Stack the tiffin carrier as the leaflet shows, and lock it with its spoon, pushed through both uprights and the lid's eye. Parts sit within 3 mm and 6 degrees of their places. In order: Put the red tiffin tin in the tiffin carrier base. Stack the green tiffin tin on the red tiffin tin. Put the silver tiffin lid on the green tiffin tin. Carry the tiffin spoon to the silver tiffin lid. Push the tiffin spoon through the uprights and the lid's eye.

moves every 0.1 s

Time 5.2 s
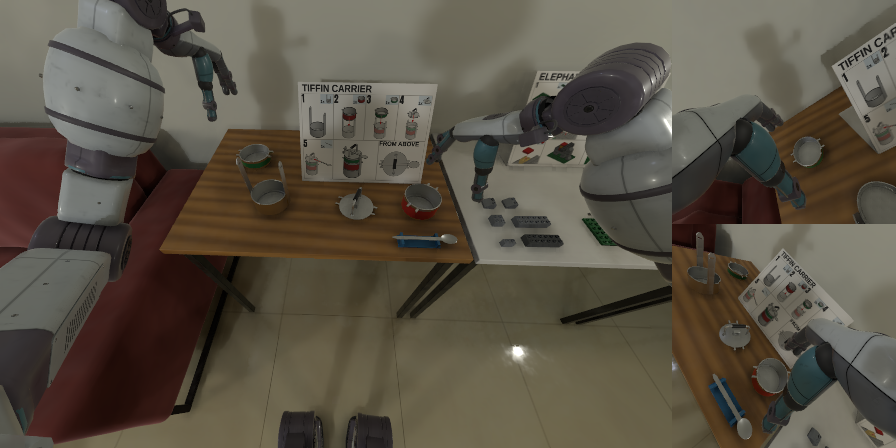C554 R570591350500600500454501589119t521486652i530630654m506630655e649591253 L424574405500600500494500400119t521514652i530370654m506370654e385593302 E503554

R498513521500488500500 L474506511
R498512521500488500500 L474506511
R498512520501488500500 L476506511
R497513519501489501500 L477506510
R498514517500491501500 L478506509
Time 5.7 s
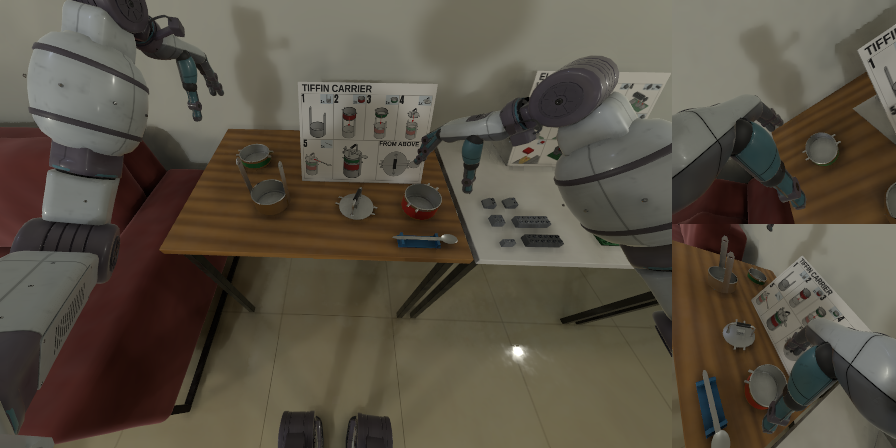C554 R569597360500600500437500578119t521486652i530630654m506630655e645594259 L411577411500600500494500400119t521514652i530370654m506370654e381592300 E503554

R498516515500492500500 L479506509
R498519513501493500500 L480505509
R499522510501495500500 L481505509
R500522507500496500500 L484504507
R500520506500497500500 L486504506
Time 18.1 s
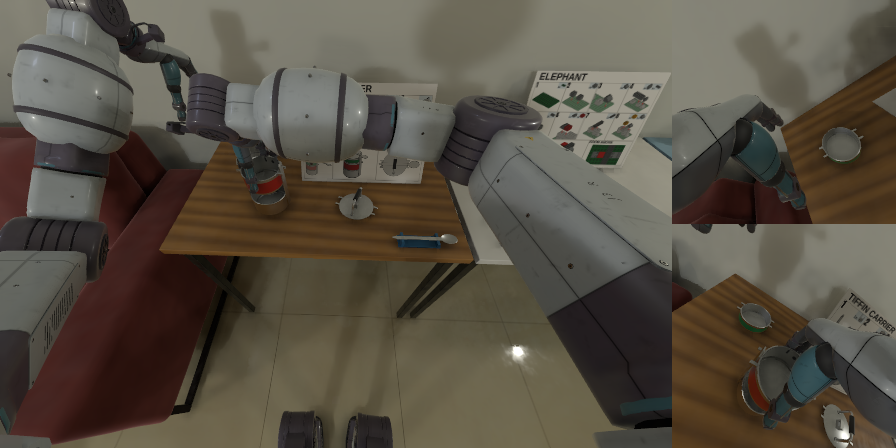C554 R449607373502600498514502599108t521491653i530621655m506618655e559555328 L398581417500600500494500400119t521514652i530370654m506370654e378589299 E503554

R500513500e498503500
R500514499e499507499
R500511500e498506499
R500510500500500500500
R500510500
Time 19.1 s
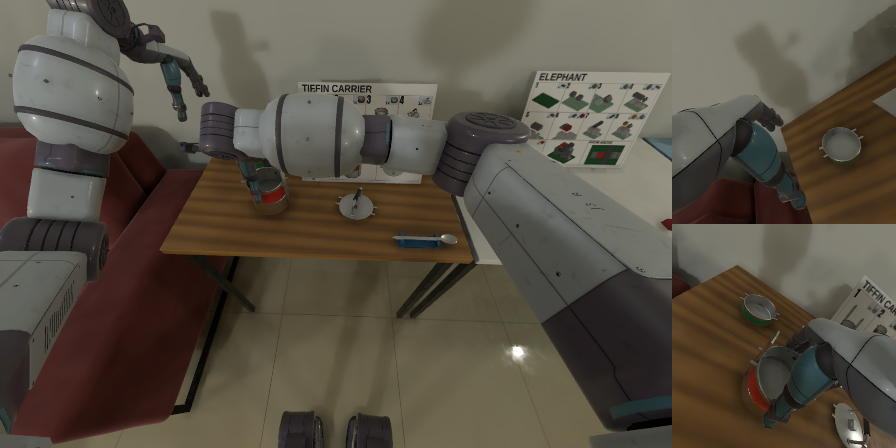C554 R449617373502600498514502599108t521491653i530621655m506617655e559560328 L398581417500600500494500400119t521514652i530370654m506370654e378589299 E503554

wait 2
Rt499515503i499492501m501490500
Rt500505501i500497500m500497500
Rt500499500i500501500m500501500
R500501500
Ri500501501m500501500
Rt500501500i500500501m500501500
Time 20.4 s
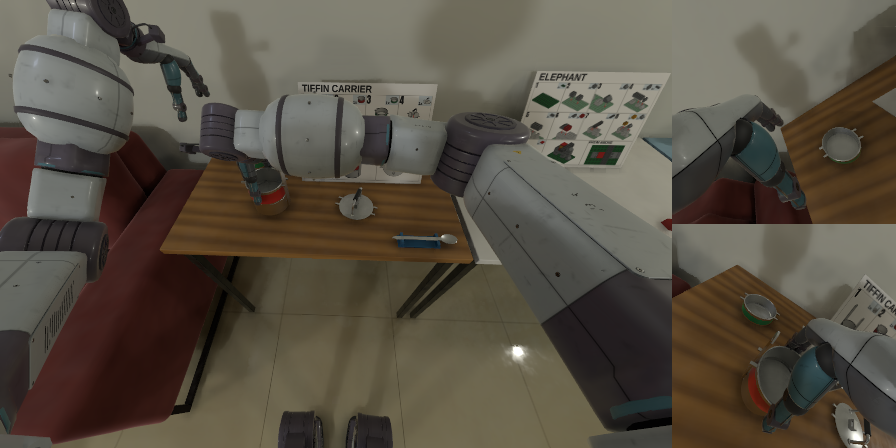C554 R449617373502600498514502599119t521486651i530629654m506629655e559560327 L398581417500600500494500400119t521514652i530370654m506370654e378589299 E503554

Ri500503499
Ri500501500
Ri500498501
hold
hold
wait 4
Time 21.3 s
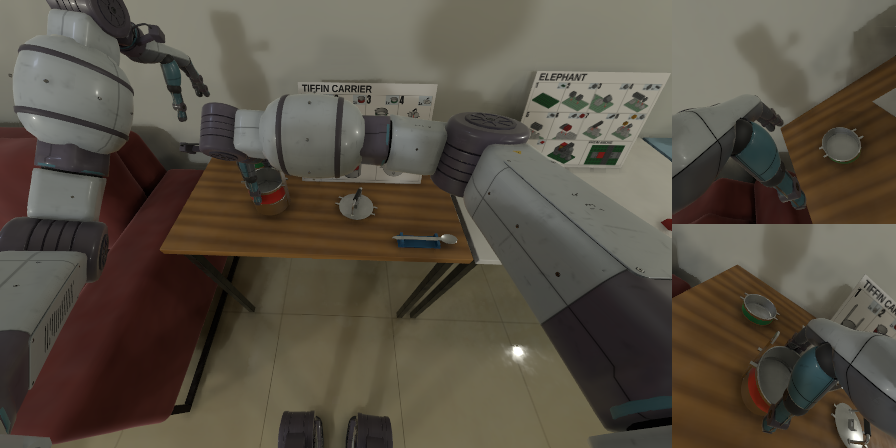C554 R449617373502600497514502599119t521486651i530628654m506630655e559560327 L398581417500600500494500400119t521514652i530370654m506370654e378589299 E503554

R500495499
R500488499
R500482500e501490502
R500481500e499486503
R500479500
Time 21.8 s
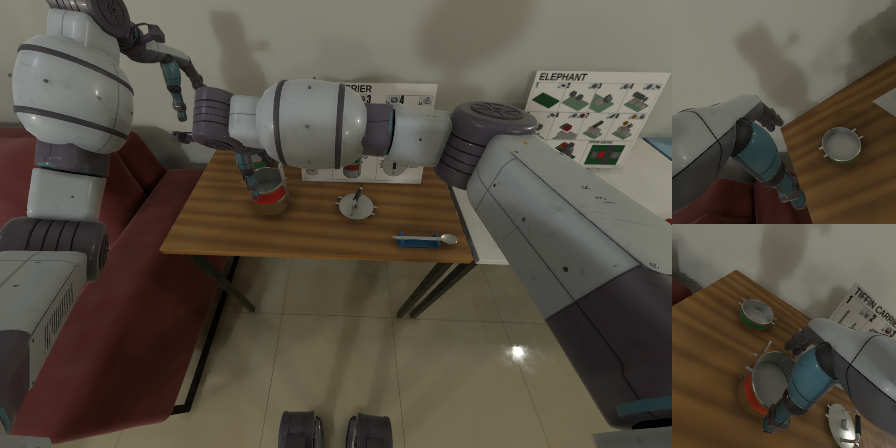C554 R449610373502600498514502599119t521486651i530628654m506630655e559557328 L398581417500600500494500400119t521514652i530370654m506370654e378589299 E503554

R500476500501500500500
R501474501
R500472501501500501500
R500472501e501485502
R500474500e500484502
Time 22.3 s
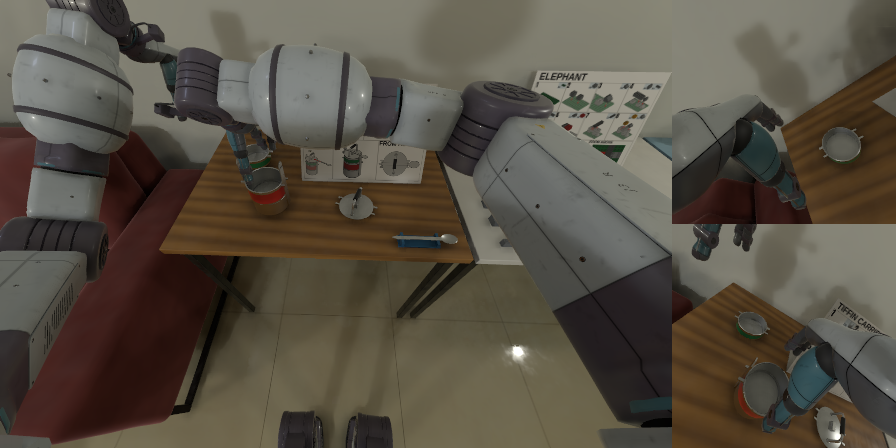C554 R449596373501600499514501599119t521486651i530628654m506630655e560550329 L398580417500600500494500400119t521514652i530370654m506370654e378589299 E503554

R500476499500500500500
R500478499501500501500
R500482499
R500486500
R500492500
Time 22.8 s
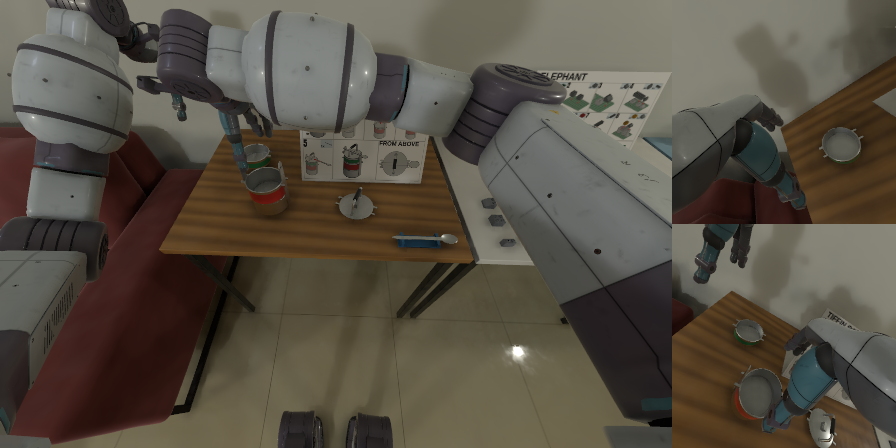C554 R449587373500600500514500599119t521486651i530628654m506630655e560545330 L398580417500600500494500400119t521514652i530370654m506370654e378589299 E503554

hold
hold
hold
R504500500500498500500t500510502i500497501m500497500
R508500499500496500500t500513502i500493501m500494500
R512500499500494500500t500515501i500491500m500491499
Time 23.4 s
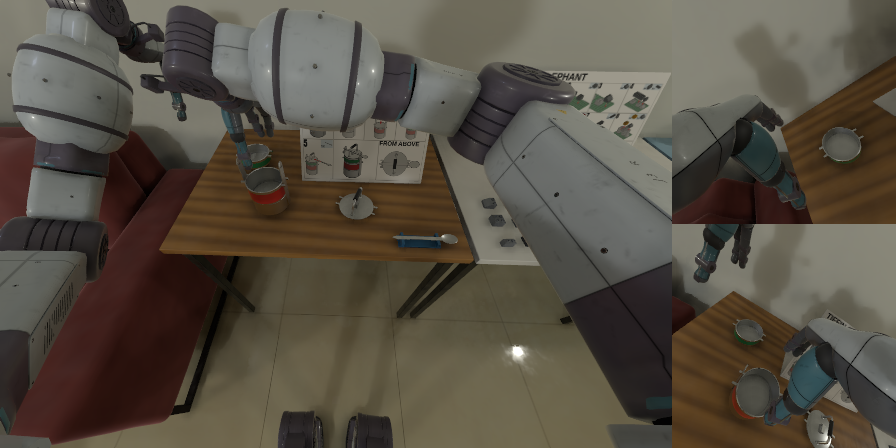C554 R451586372500600500510500599107t521496653i530622655m506625655e562545329 L398580417500600500494500400119t521514652i530370654m506370654e378589299 E503554

R514500499500493500500t500513500i500490499m500490499e521497498 L501500500
R516499500500492500500t500511500i500491499m500489500
R517499500500491500500t500511500i500491500m500489500
R518501499500490500500t500511500i500490500m500489500 L503502501
R520501499500489500500t500511500i500490500m500489500 L507504503
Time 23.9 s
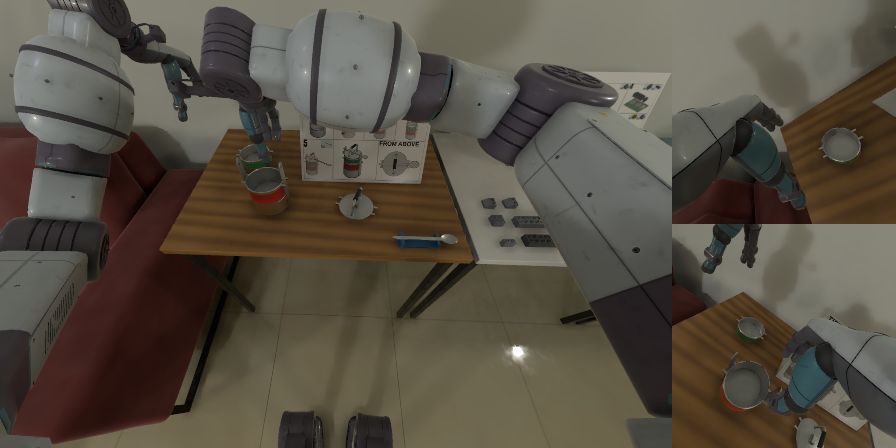C554 R459586372500600501496499600076t521513653i530608655m506610654e574545328 L398581417500600500494500400119t521514652i530370654m506370654e378589299 E503554

R521500499499489500500t500509500i500489500m500489500 L510506504
R522499499499489500500t500502500i500489500m500489500 L511507505
R523500499499488501500t500501500i500495500m500495500e533500491 L512508506
R524501499500487501500t500501500i500496500m500495500 L513509506
R525501500500487500500t500503500 L515510506
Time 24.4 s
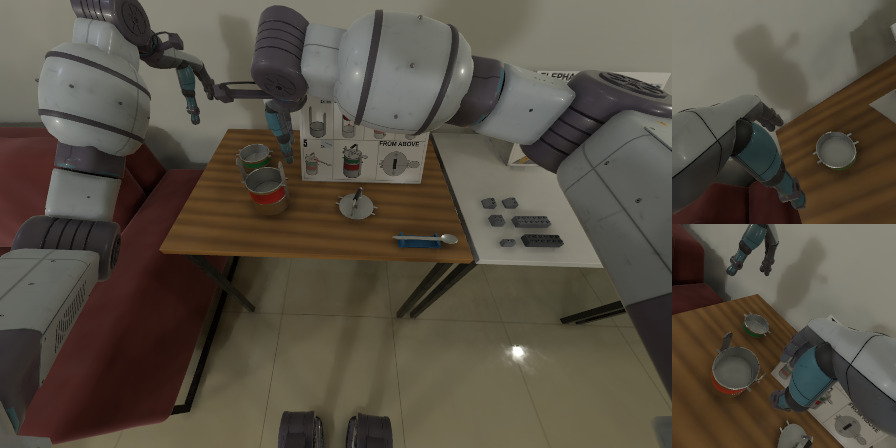C554 R471586371500600501473499596055t521520653i530595655m506596654e590545324 L405585420500600500494500400119t521514652i530370654m506370654e381591301 E503554

R525501499500487500500t500501500i500498500m500499500 L516511506
R525501499499486500500t500508499i500494499m500497499 L516512506
R526501498499486501500t500499500i501500500m500500501 L516513507
R527499499500486501500t500504500i500498500m500498500e533500484 L517513507
R527499499500486500500t500497500i500503500m500500501e532498484 L518512507
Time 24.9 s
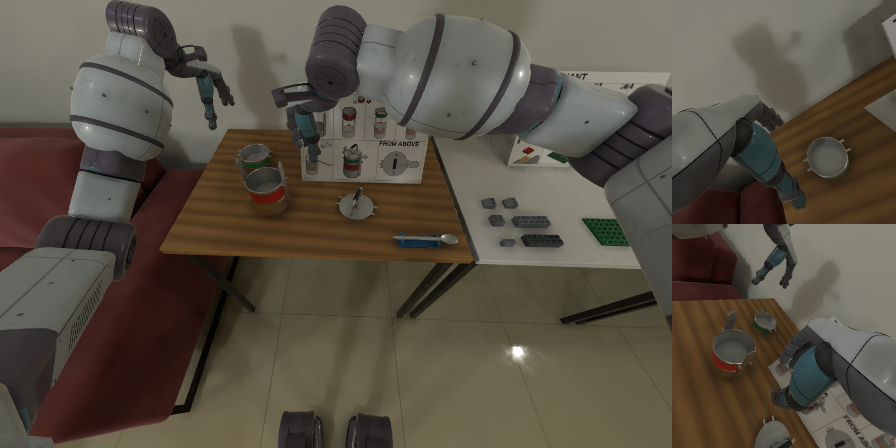C554 R485587371500600501450499586048t521524653i530592654m506594655e607547316 L413591423500600500494500400119t521514652i530370654m506370654e386594302 E503554

R527499499499486500500t500499500i500502500e529499484 L519512508
R526501499499487500500e527502484 L518513508
R525504499499487501500e525504484 L517513508
R524510498499486500500m500500499e524506484 L515515506
R524516498500487500500 L512517505
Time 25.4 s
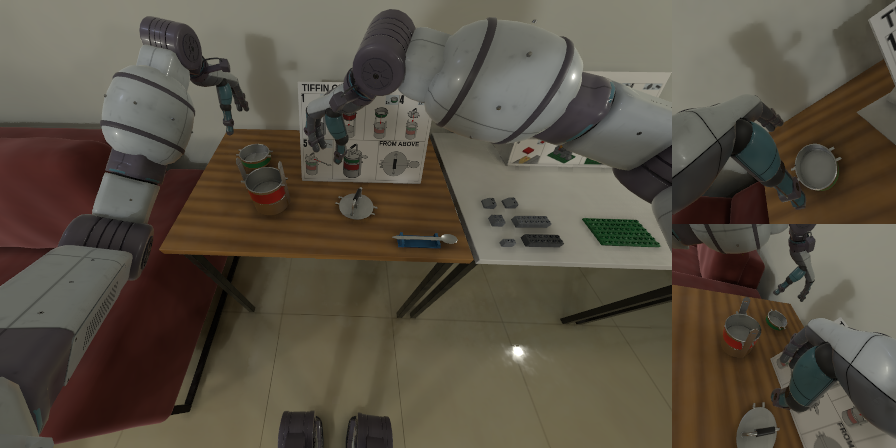C554 R498589370500600500430500571051t521523653i530594654m506594654e620548308 L422598427500600500494500400119t521514652i530370654m506370654e392596305 E503554

R523520499500487500500 L509519503
R521521499499488500500 L506520502
R520518499499488500500 L504520501
R519517498500489500500 L503520500
R518516498500489500500 L503521500
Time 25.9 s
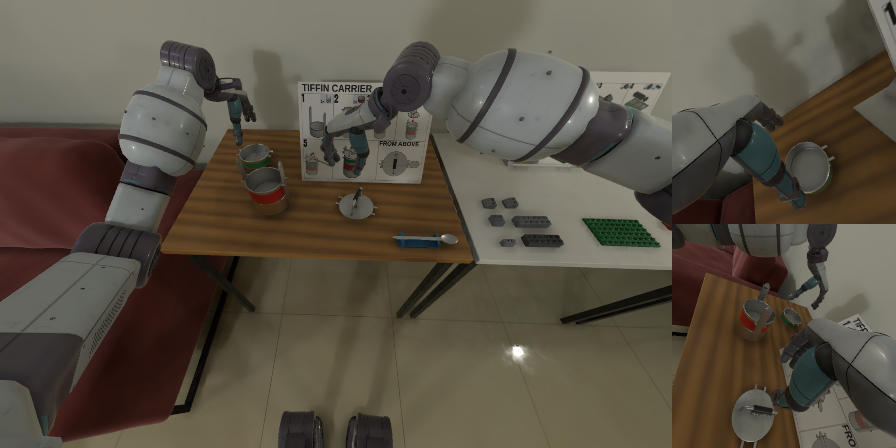C554 R508599369500600501416500555051t521523653i530594654m506594654e629553301 L425608428500600500494500400119t521514652i530370654m506370654e394601303 E503554

R517516498499490500500 L502519500
R516515498499491500500 L502518501
R514514498500492500500e508504492 L501517500
R513513499500492500500e507503493 L501515500
R511510499500493500500 L501512500
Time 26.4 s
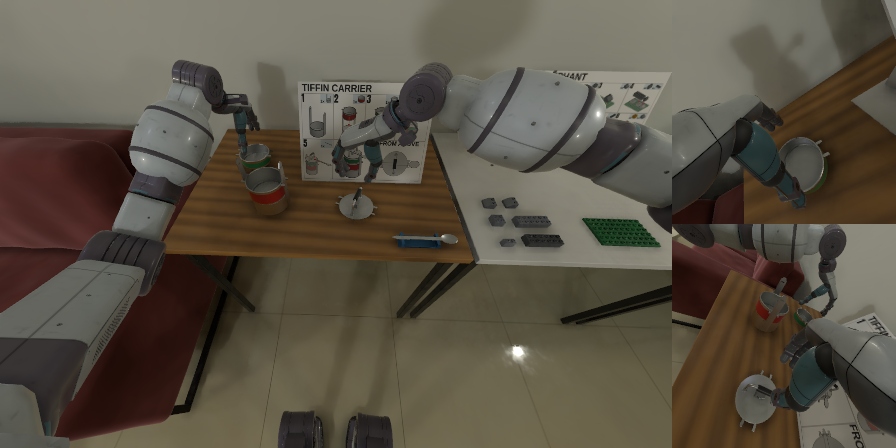C554 R515605368500600501409500542051t521523653i530594654m506594654e633556296 L425616428500600500494500400119t521514652i530370654m506370654e395604300 E503554

R510509499499495500500 L501510501
R506505500499497500500
R502502500
L500500500
hold
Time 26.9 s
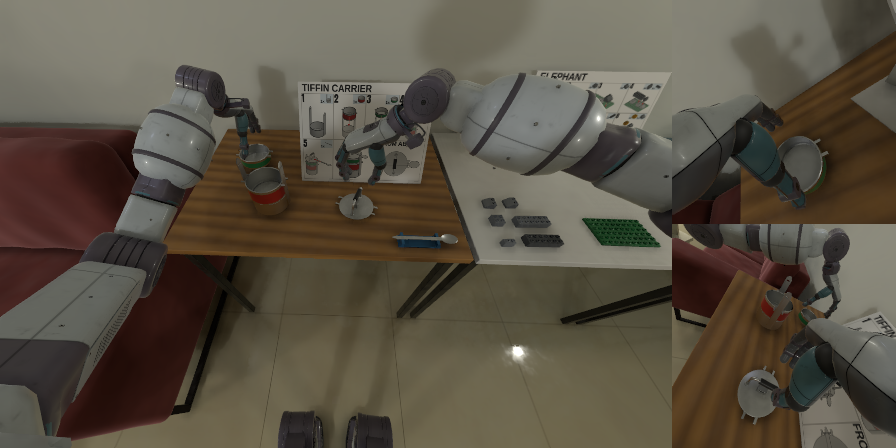C554 R518608367500600500407500537051t521523653i530594654m506594654e634558295 L426619428500600500494500400119t521514652i530370654m506370654e395605300 E503554

Le496497499
Le487490499
Le478483499
Le474479499
Le474477499
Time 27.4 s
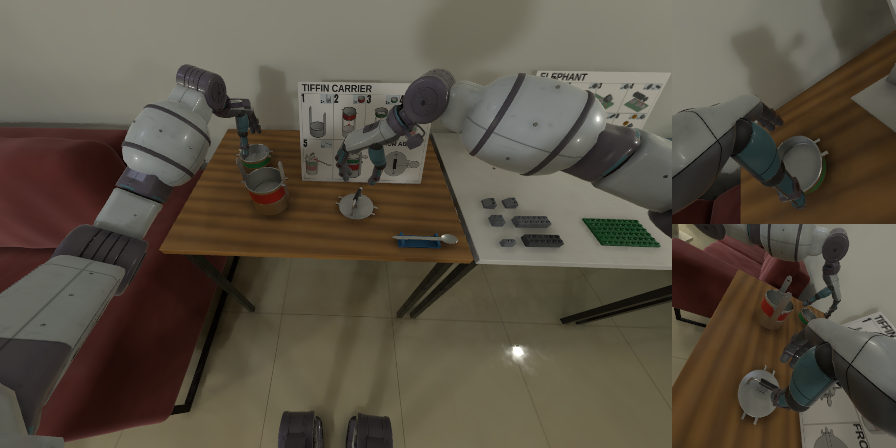C554 R518608367500600500407500537051t521523653i530594654m506594654e634558295 L426619428499600500494500400119t521514652i530370654m506370654e388599300 E503554

Le476476499
L500499500e478475500
Le481477500
hold
hold
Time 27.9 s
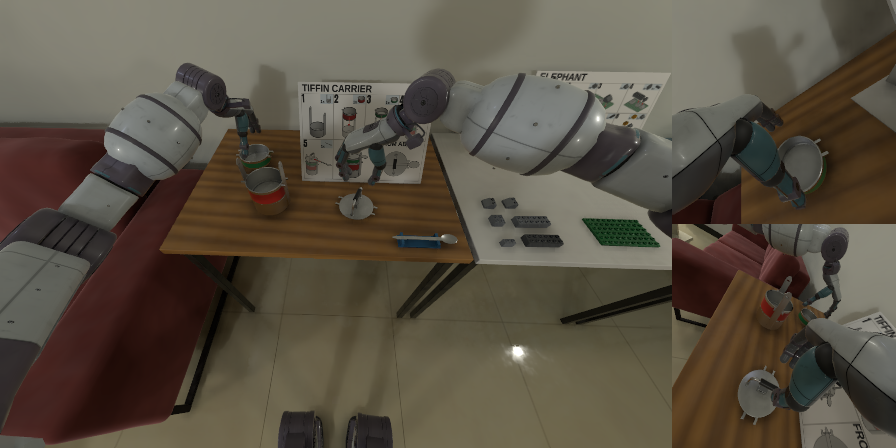C554 R518608367500600500407500537051t521523653i530594654m506594654e634558295 L426619428500600500494500400119t521514652i530370654m506370654e378589300 E503554

L500501500
hold
hold
L500503499
L500507499
L500511500
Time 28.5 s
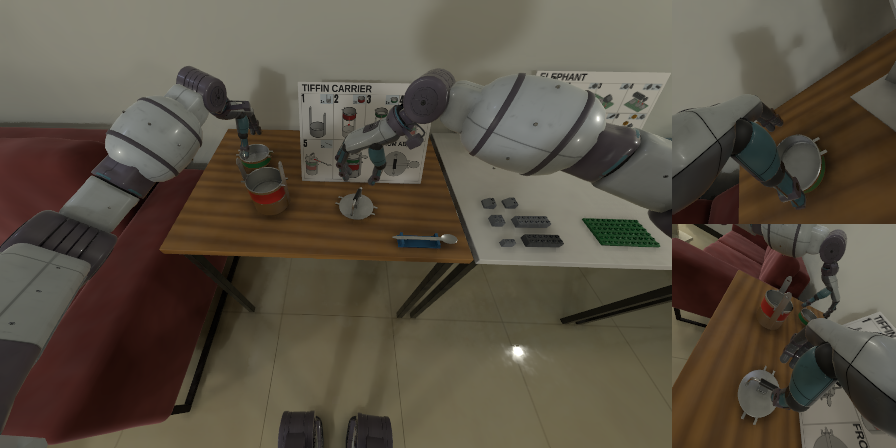C554 R518608367500600500407500537051t521523653i530594654m506594654e634558295 L426621428500600500494500400119t521514652i530370654m506370654e378589299 E503554

L500512501
L500513500
L500514500e498502497
L499515499
L498515500
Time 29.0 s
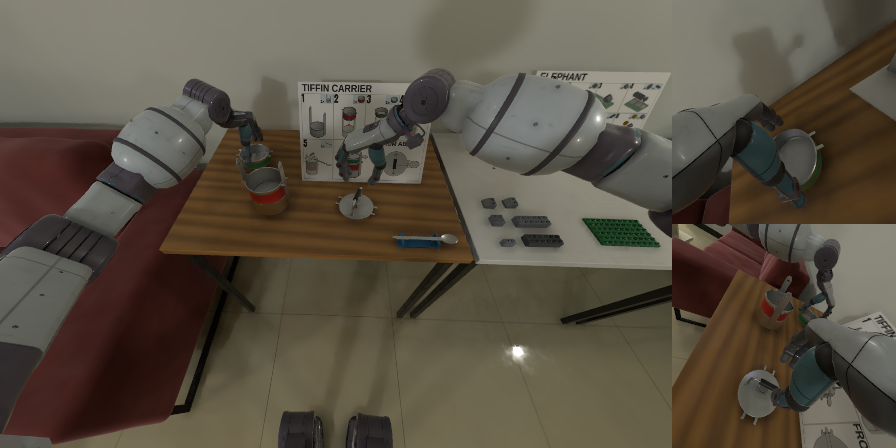C554 R518608367500600500407500537051t521523653i530594654m506594654e634558295 L425628428500600500494500400119t521514652i530370654m506370654e378591298 E503554

L499514500
L500514499
L500512499
L500509499
hold
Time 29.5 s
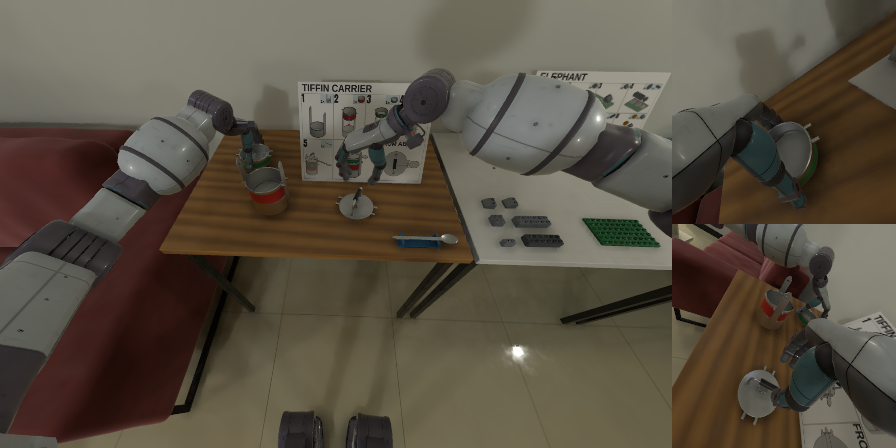C554 R518608367500600500407500537051t521523653i530594654m506594654e634558295 L425634428500600500494500400119t521514652i530370654m506370654e379594297 E503554

hold
hold
Li500503501m500503500
Li500505501m500505500
Lm500505500
Li500499500m500505500
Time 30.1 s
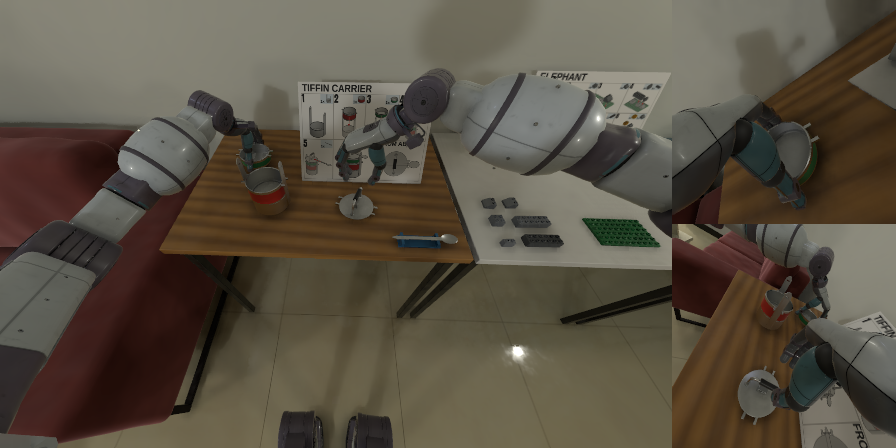C554 R518608367500600500407500537051t521523653i530594654m506594654e634558295 L425634428500600500494500400119t521514652i530375655m506375654e379594297 E503554

Li500498500m500505500
Lm500505500
Lm500505500
Li499500500m500505500
Li500499500m500505500
Lm500501500
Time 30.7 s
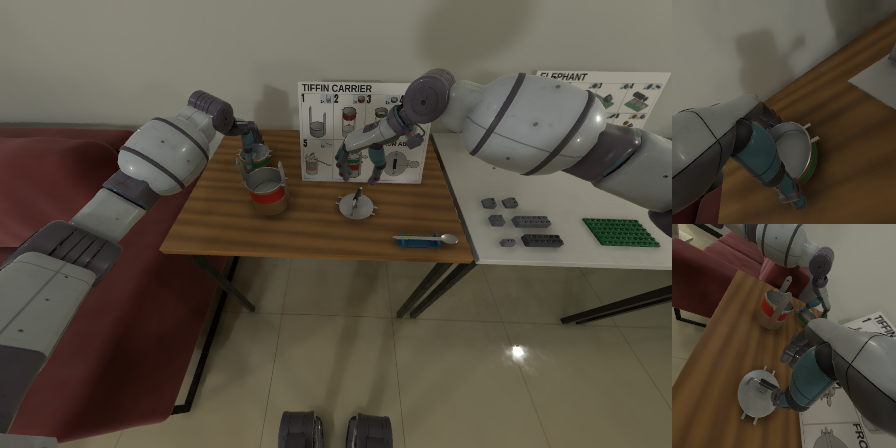C554 R518608367500600500407500537051t521523653i530594654m506594654e634558295 L425634428500600500494500400117t521514652i529372654m506382654e379594297 E503554

Lt500492502i500504501m500501500
Lt500485504i500508502m500503500
Lt500481504i500511503m500506500
hold
hold
hold
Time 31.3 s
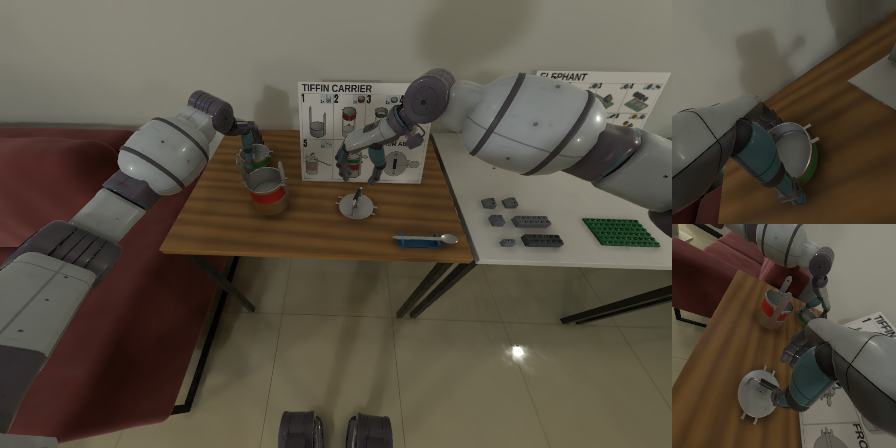C554 R518608367500600500407500537051t521523653i530594654m506594654e634558295 L425634428500600500494500400110t521510653i530376655m506384654e378594297 E503554

L500495500t500482504i499509502m500506500
L500489500t500481504i499510502
L499483501t500480504m500507500
L499481501
L500479501
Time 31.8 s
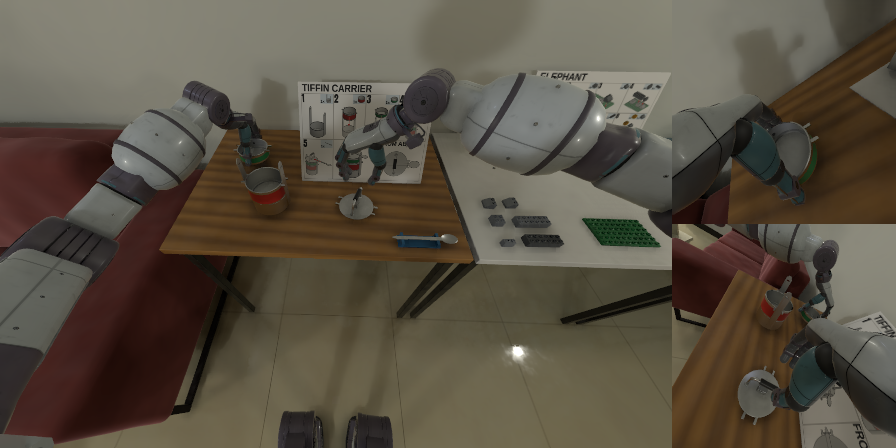C554 R518608367500600500407500537051t521523653i530594654m506594654e634558295 L425627428500600500494500400109t521510653i529377655m506383655e378592298 E503554

L500478500
L500476500
L500474500
L500472500
L499471499
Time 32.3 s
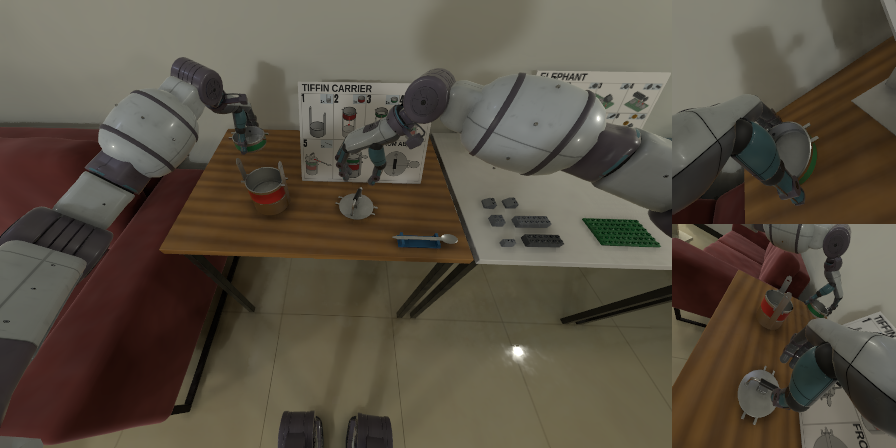C554 R518608367500600500407500537051t521523653i530594654m506594654e634558295 L425615428500600500494500400109t521510653i529377655m506383655e377588300 E503554

L500469499e496486505
L502468498
L503469494500501500500
L505469490
L505469486
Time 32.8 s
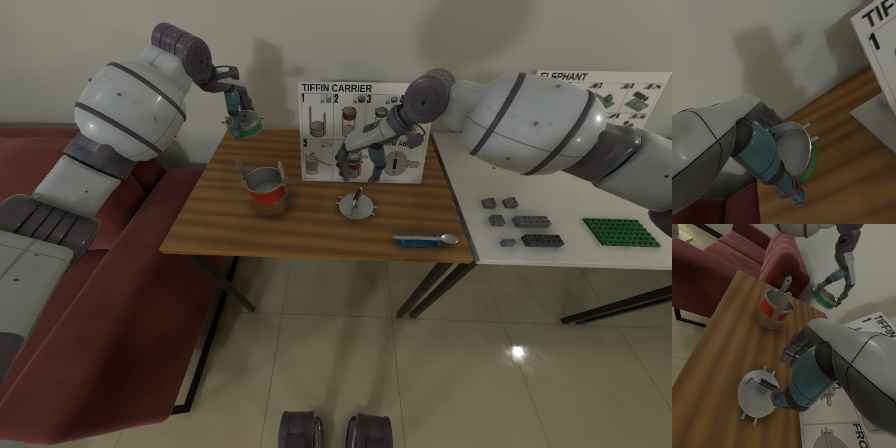C554 R518607367500600500407500537051t521523653i530594654m506594654e634558295 L426599425500600501493501400109t521510653i529377655m506383655e375582301 E503554

L506467486499501500500
L506467485
L506469485499501500500
L507475482500501500500
L509480478e491493495
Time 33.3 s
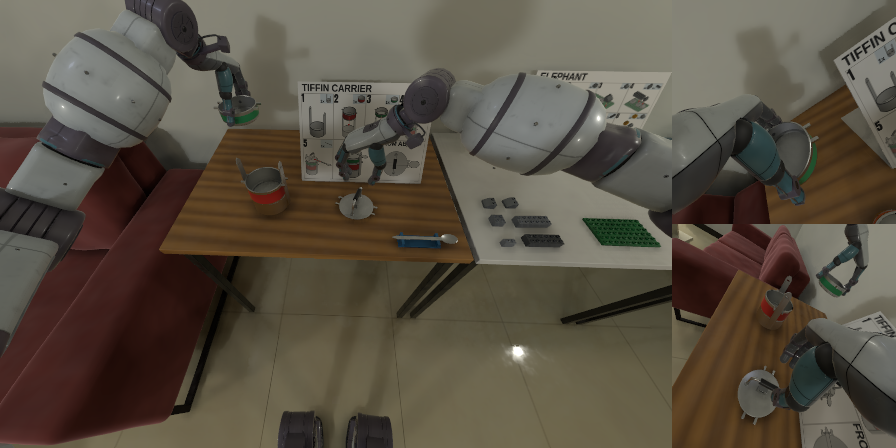C554 R518608367500600500407500537051t521523653i530594654m506594654e634558295 L430584416500600501492501400109t521510653i529377655m506383655e373577301 E503554

L512488474499501500500
L514494472499501500500
L516499470499502499500t499482503m500509500
L515500469
L514500468499501500500
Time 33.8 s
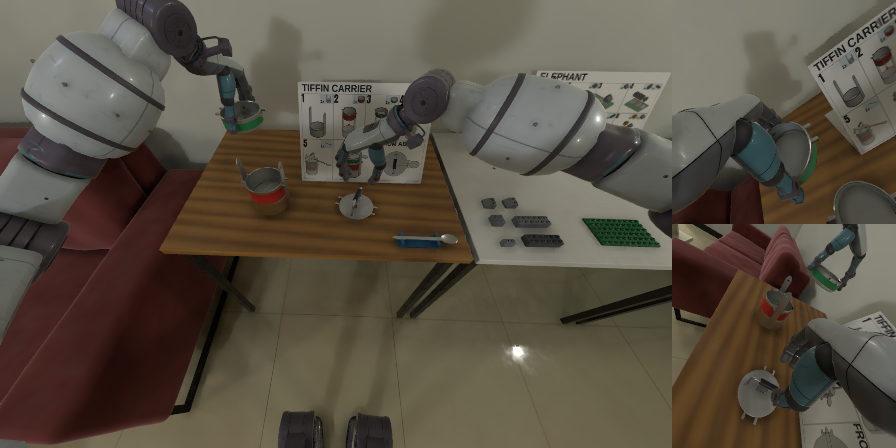C554 R518608367500600500407500537051t521523653i530594654m506594654e634558295 L437582401500600500490501401108t521508653i529377655m506383655e368578297 E503554

L514500469499501500500
L514501470499501500500
L513501471499501500500
L512500472499501500500e492499492
L512500473499501500500
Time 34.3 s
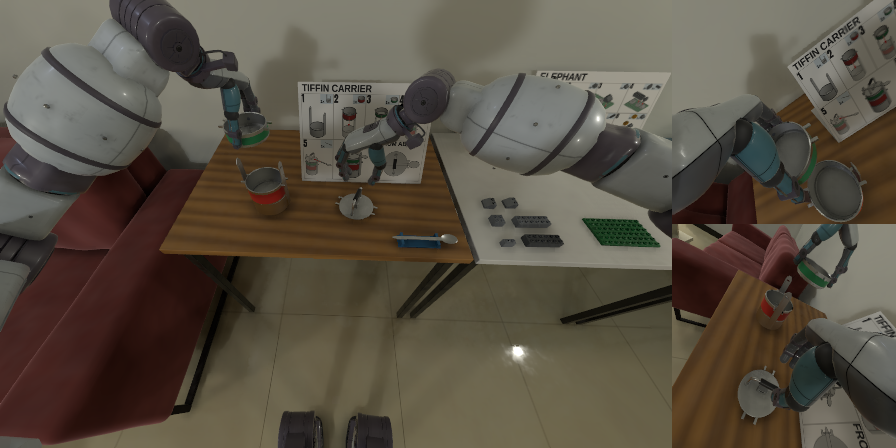C554 R518608367500600500407500537051t521523653i530594654m506594654e634558295 L443582387500600500488500401108t521508653i529377655m506383655e364580292 E503554

L511500474
L510501476499502499500
L509502479
L508504483
L506507488
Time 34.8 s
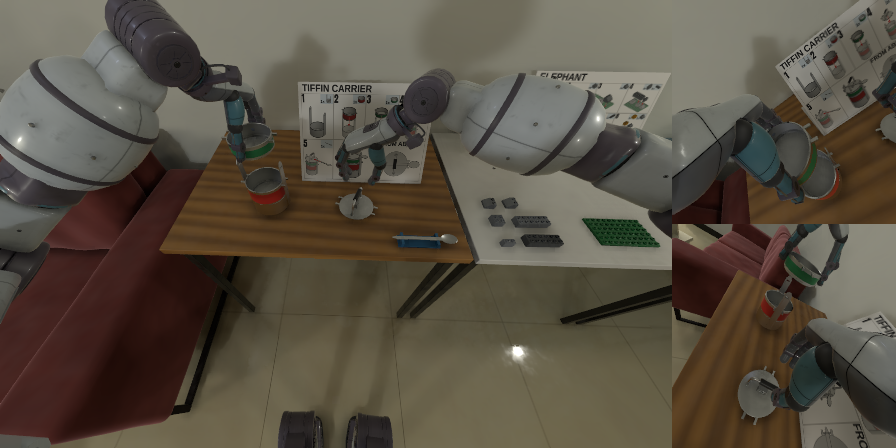C554 R518608367500600500407500537051t521523653i530594654m506594654e634558295 L448583375500600500486500401108t521508653i529377655m506383655e362581288 E503554

L504509492
L503511494
L502510496
hold
L500502500
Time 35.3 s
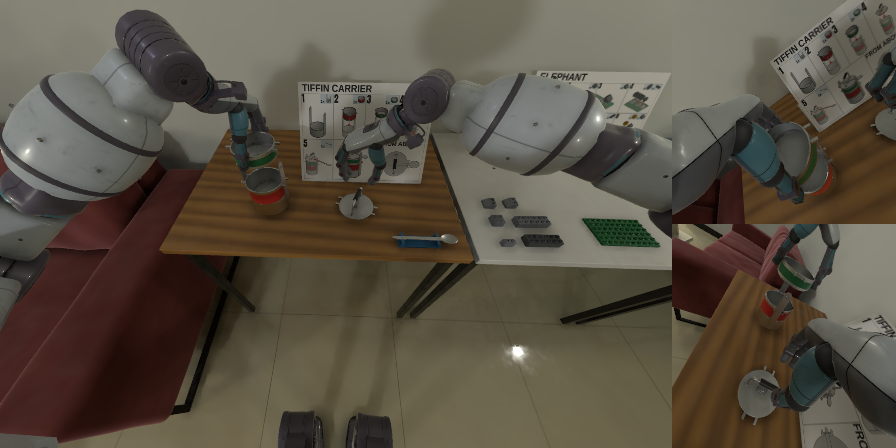C554 R518608367500600500407500537051t521523653i530594654m506594654e634558295 L449587373501600500486500401108t521508653i529377655m506383655e361583286 E503554

L500500500
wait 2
L500501500501500501500
L500503500
L500504500500499501500
L499504500500499501500
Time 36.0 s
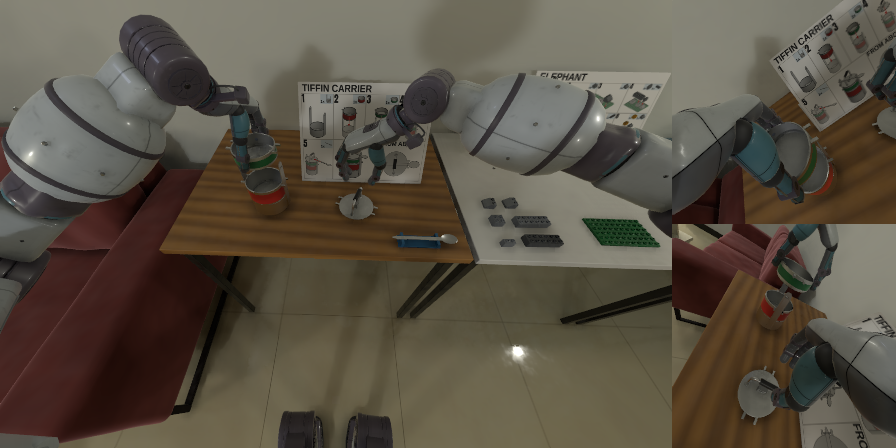C554 R518608367500600500407500537051t521523653i530594654m506594654e634558295 L449588373499600500487500401108t521508653i529377655m506383655e361583286 E503554

L500505500
L500507500500500501500t500484503
L500507500
L500507500
L500508500
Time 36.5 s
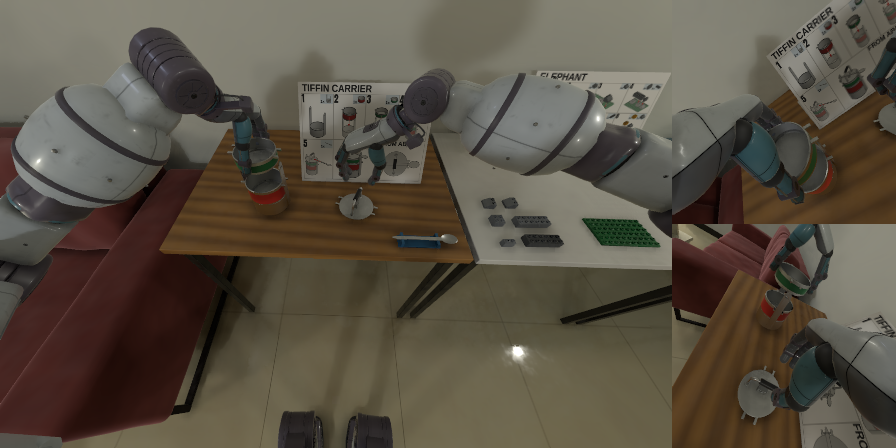C554 R518608367500600500407500537051t521523653i530594654m506594654e634558295 L449592373498600500487500401108t521508653i529377655m506383655e361585285 E503554

L500509500
L500509500
L500509500
L500510500
L500510500
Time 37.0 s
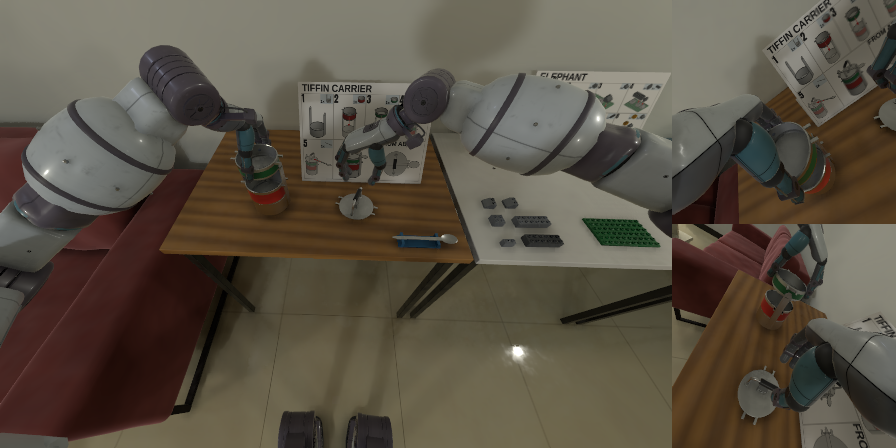C554 R518608367500600500407500537051t521523653i530594654m506594654e634558295 L449597373498600500487500401108t521508653i529377655m506383655e361587283 E503554

L500509500
L500509500
L500510500
L500510500
L500509500
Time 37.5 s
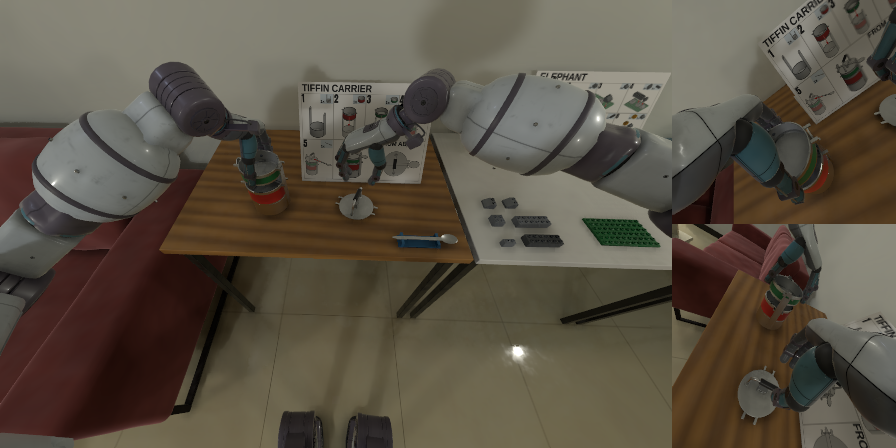C554 R518608367500600500407500537051t521523653i530594654m506594654e634558295 L449602373498600500487500401108t521508653i529377655m506383655e360588281 E503554

L500508500
L500508500
L500508500
L500508500
L500507500
